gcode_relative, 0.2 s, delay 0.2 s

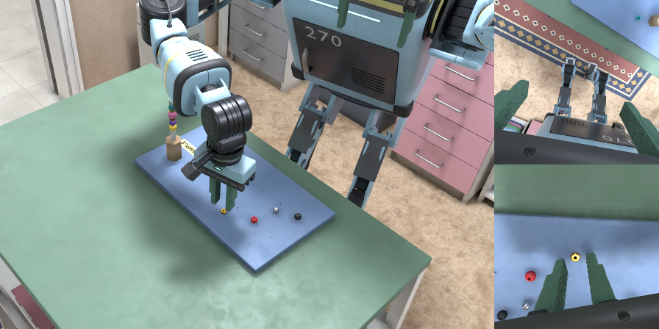R 559 -37 50, 0 0 -100, 0 -100 0, 24. L 281 104 354, 0 0 -100, 0 -100 0, 110. Base. Camera 1219 368 854, -65 -35 -67, -52 85 6

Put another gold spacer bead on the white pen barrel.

T1 G91 G1 X-0.3 Y0.8 Z-7.9
